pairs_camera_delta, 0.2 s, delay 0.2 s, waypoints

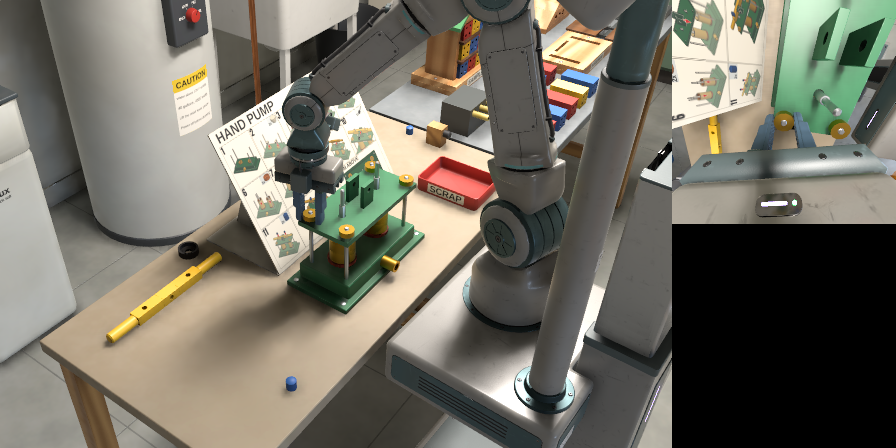R -46 -17 1336, 0 79 62, 93 23 -29, 27. Base. Camera 965, 0 -79 -61

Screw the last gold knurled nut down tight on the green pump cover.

position x=+1 y=+0 z=+0 rotation rx=+0.0 ry=+0.7 rz=+0.5 grip=-9 | base forward=+0 left=+0 turn_left=+0.0
